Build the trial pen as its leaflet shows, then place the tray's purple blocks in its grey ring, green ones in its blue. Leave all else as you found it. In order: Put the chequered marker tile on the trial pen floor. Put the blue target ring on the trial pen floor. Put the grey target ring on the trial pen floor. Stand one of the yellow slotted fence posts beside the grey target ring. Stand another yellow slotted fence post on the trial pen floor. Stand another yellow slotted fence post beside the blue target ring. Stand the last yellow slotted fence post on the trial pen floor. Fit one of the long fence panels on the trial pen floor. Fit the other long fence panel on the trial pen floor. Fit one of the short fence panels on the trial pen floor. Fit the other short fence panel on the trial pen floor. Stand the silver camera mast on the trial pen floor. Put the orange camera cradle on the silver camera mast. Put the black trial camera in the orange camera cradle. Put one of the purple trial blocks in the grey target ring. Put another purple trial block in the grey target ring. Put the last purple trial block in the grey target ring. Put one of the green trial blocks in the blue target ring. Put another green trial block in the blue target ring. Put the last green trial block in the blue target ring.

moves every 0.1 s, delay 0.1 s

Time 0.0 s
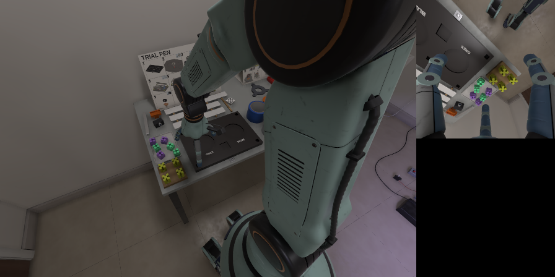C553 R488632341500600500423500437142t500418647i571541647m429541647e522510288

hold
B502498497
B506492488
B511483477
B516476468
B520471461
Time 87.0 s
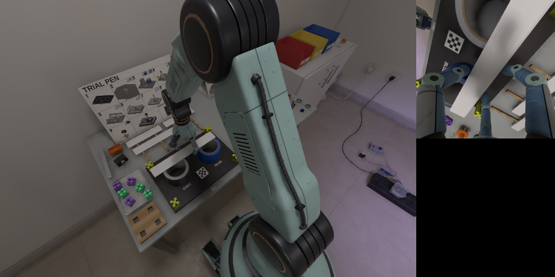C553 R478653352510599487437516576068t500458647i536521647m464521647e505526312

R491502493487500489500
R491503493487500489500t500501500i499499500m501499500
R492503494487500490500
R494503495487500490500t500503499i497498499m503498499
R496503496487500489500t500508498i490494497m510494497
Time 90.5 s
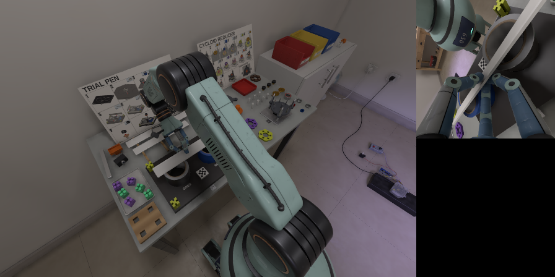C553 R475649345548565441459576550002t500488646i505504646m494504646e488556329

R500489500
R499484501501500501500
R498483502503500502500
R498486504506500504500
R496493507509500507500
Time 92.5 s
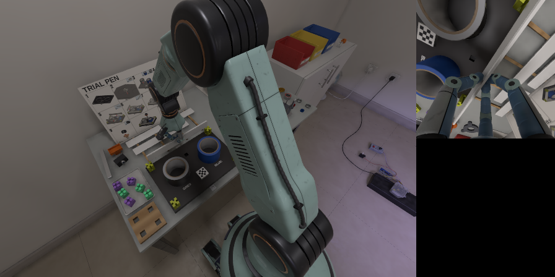C553 R465651361502600499437502578002t500487646i505504646m494504646e502528313

Rt500517490i484486487m515487488
hold
hold
hold
hold
R500500499499499501500
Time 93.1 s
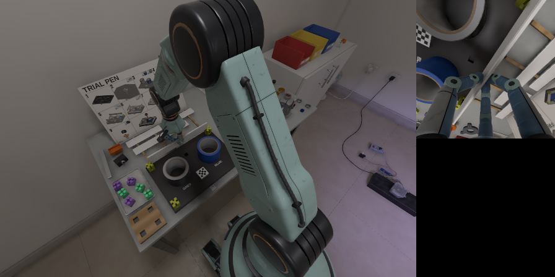C553 R465652361502600499437502578002t500487646i505504646m494504646e502528313

R499500499498499502500
R499501499i485485488m515487489
R499501499499500501500
R499502499499500501500
R500503500499500501500
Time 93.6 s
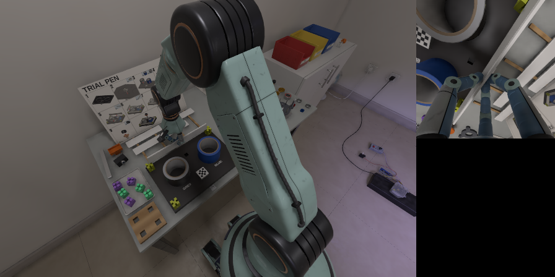C553 R465652360500600497436502577002t500487646i506503646m494503646e502528313

R500504500
R500504500499500500500
R501504501
R502503502501500499500
R502502502
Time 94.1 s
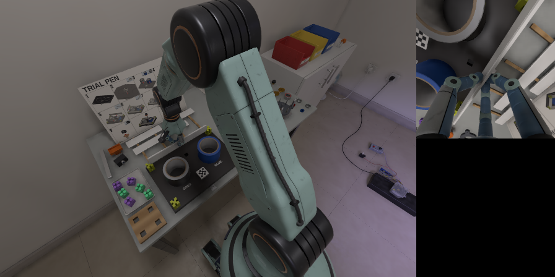C553 R465655360500600497436503577002t500487646i506503646m494503646e501530315

R500501501501500499500
R500501500t500519489m514487489
hold
R501501499501499499500
R501502499
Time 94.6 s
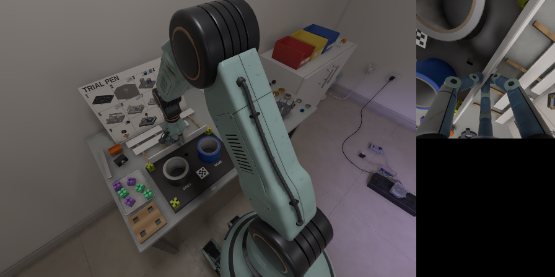C553 R466655361501600498436502577001t500487646i506503646m494503646e501530315

R499504499
R499505500500501499500
R499506500
R499505500501500499500
R499503500i486485488m513487489
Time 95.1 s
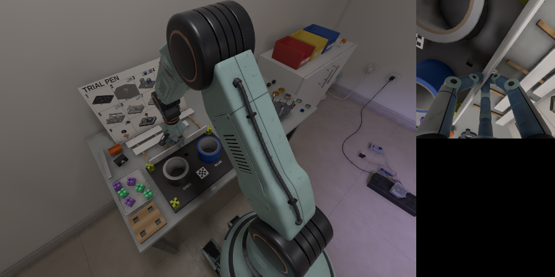C553 R465658360503600499436503577001t500487646i506503646m494503646e499531316

hold
hold
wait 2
R500503500
R500507500
R500509500
